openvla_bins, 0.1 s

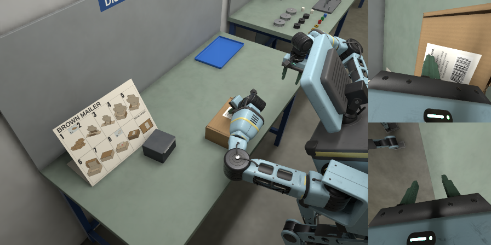R 530 -216 1465, 1 69 72, -82 -41 41, 59. L 232 -56 1446, -33 11 94, 65 75 14, 0. Base. Camera 1102, -2 -70 -72

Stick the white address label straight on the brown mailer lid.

128 128 128 128 128 128 137 130 124 110 128 128 126 35 128 128 128
